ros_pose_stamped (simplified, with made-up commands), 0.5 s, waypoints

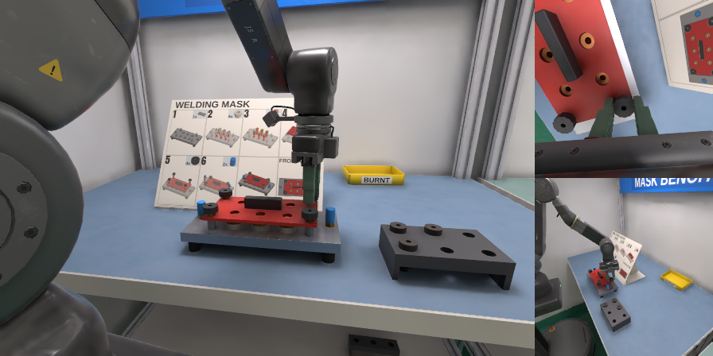R 500 -148 83, 0 0 -100, 99 -12 0, 25. Base. Camera -9 -212 265, 92 28 -28, 28 -96 -2
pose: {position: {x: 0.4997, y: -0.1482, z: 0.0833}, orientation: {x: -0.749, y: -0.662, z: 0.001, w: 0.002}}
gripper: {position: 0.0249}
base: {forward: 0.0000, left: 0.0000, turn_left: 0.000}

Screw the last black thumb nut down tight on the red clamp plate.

pose: {position: {x: 0.4997, y: -0.1480, z: 0.0835}, orientation: {x: -0.986, y: -0.164, z: 0.002, w: 0.001}}
gripper: {position: 0.0000}
base: {forward: -0.0001, left: 0.0002, turn_left: 0.000}
